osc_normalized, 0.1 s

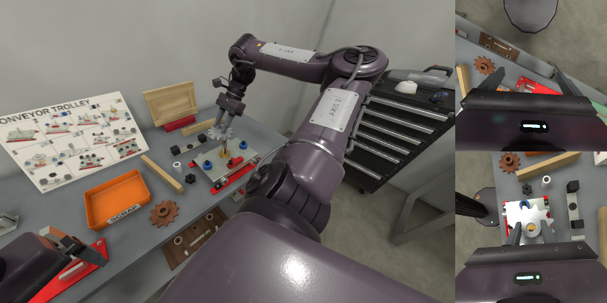R 353 -512 201, 22 45 -86, 90 -44 0, 40. L 319 28 222, 0 0 -100, 0 100 0, 110. Camera 92 -77 537, 34 -65 -68, -89 -46 0

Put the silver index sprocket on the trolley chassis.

[-0.021, -0.024, 0.000, -0.004, -0.003, 0.018, 1.00, 0.000, 0.000, 0.000, 0.000, 0.000, 0.000, -1.00]
